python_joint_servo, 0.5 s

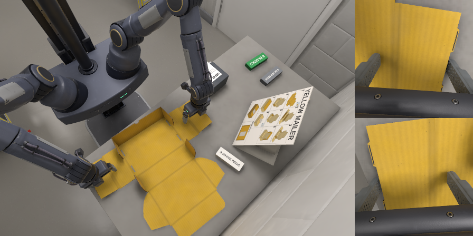R joints 5 40 2 109 -32 34 24, 440 -205 20, 0 7 -100, 0 100 7, 100. L joints 12 38 -1 106 -26 36 8, 444 276 21, -1 -7 -100, 0 100 -7, 100. Torso joints 509. Base. Camera 730 -33 964, -31 23 -92, 59 80 0
right.servo_j([0.084, 0.696, 0.028, 1.904, -0.556, 0.591, 0.412])
right.gripper.move(0.100)
left.servo_j([0.211, 0.659, -0.025, 1.846, -0.450, 0.624, 0.133])
left.gripper.move(0.100)
torso.move(0.509)
base.move(0.000, 0.000, 0.000)

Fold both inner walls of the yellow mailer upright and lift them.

right.servo_j([0.147, 0.598, 0.160, 1.902, -0.413, 0.683, 0.317])
left.servo_j([0.284, 0.558, 0.117, 1.846, -0.335, 0.740, 0.055])
